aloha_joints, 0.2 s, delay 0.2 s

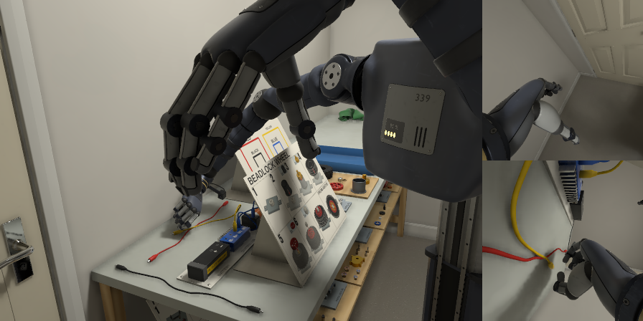R joints 16 75 -67 51 12 61 -15, 414 -603 31, 78 -8 -62, 10 99 0, 11, tips 18 28 106, 18 66 108, 6 43 74, -10 40 66, -21 39 60. L joints 81 34 -33 96 53 -115 35, 575 236 503, 0 0 -100, -100 0 0, 96, tips 15 12 123, 21 -106 124, 4 -106 125, -13 -107 122, -28 -104 102. Torso joints 830. Camera 718 513 600, -42 -86 -31, -89 45 -4
[1.418, 0.596, -0.583, 1.683, 0.919, -2.011, 0.608, 1.00, 0.015, 0.012, 0.123, 0.021, -0.106, 0.124, 0.004, -0.106, 0.125, -0.013, -0.107, 0.122, -0.028, -0.104, 0.102, 0.271, 1.317, -1.164, 0.887, 0.208, 1.059, -0.267, 0.12, 0.018, 0.028, 0.106, 0.018, 0.066, 0.108, 0.006, 0.043, 0.074, -0.010, 0.040, 0.066, -0.021, 0.039, 0.060, 0.830]

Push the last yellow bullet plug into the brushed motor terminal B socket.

[1.418, 0.595, -0.583, 1.683, 0.919, -2.011, 0.607, 1.00, 0.015, 0.012, 0.123, 0.021, -0.106, 0.124, 0.004, -0.106, 0.125, -0.013, -0.107, 0.122, -0.028, -0.104, 0.102, 0.264, 1.301, -1.160, 0.892, 0.229, 1.009, -0.259, 0.13, 0.018, 0.028, 0.106, 0.018, 0.066, 0.108, 0.006, 0.043, 0.074, -0.010, 0.040, 0.066, -0.021, 0.039, 0.060, 0.830]
